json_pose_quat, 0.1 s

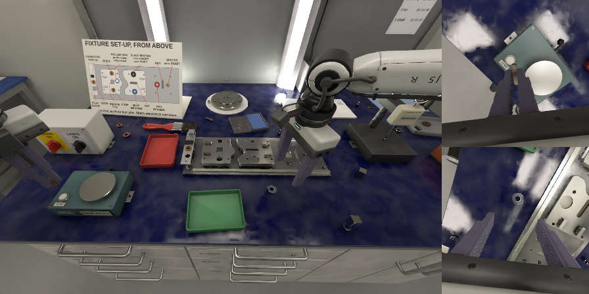R 448 -182 101, 0 0 -100, 96 28 0, 76. L 396 403 128, 0 0 -100, 83 -56 0, 9. Base. Head 0 46. Camera 151 0 488, 70 0 -72, 0 -100 0
{"right": {"position": [0.448, -0.182, 0.101], "rotation": [0.002, 0.599, 0.800, -0.001], "gripper": 0.076}, "left": {"position": [0.396, 0.403, 0.128], "rotation": [0.000, 0.882, 0.471, 0.000], "gripper": 0.009}, "base": [0.000, 0.000, 0.000], "head": [-0.002, 0.797]}

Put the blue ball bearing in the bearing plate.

{"right": {"position": [0.448, -0.180, 0.098], "rotation": [0.002, 0.605, 0.796, -0.001], "gripper": 0.044}, "left": {"gripper": 0.007}}
